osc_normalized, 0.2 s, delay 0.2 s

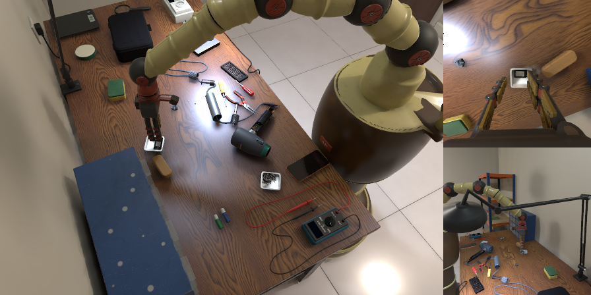R 729 -307 80, 1 -1 -100, 46 89 0, 49. Camera 847 438 1020, -26 -50 -82, -90 44 1

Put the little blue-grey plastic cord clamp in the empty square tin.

[-0.213, -0.258, 0.023, -0.003, -0.001, 0.290, 0.26]
